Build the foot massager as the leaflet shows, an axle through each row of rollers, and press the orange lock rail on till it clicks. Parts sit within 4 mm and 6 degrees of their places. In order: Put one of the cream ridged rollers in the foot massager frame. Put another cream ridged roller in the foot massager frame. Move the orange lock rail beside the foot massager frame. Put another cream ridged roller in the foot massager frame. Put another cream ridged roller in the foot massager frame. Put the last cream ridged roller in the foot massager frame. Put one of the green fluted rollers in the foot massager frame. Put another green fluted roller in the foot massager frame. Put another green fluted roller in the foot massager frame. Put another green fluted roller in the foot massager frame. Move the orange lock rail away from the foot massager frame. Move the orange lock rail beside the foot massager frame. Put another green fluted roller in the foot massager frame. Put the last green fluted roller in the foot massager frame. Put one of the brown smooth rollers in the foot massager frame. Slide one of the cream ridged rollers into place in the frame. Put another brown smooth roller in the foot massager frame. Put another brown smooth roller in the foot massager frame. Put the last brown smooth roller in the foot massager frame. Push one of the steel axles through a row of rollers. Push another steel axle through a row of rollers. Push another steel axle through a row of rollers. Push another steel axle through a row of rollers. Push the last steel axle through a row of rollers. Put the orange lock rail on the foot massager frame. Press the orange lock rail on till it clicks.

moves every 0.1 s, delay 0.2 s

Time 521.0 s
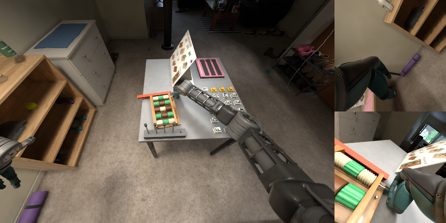C557 R518665390497600499481500598000t517540606i520550607m506544569r490540561e580602295 L351623245502587451600502507021t515479624i515428625m507456574r490459566e373561182 E480557

R495500499m500500497r500501498
R495500499m500500497r500501498
R495500499m500501498
R495500499r499501499
R495500499m500501499r499501499
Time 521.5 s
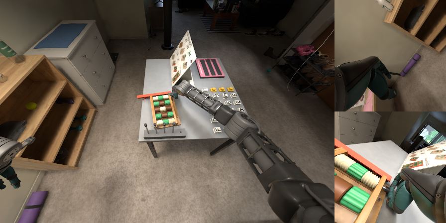C557 R516665390497600499481500598000t517540606i520550607m506544564r490542557e578602296 L351623245502587451600502507021t515479624i515428625m507456574r490459566e373561182 E480557

R494500499
R495501499
hold
hold
R504497500t500503499i500498499m500500501r500500501
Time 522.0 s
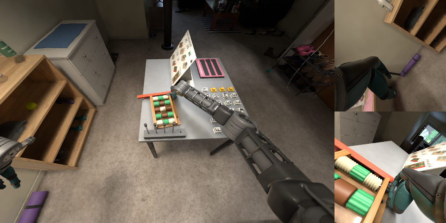C557 R513665389497600499481500598000t517540606i520550607m506545563r489543555e576602296 L351623245502587451600502507021t515479624i515428625m507456574r490459566e373561182 E480557

R508493500m500499502r500499502
R512486500t500504498i500497498
R513481499t501504498
R513477498t501505497i501496497r500501500
R513477497m500501499
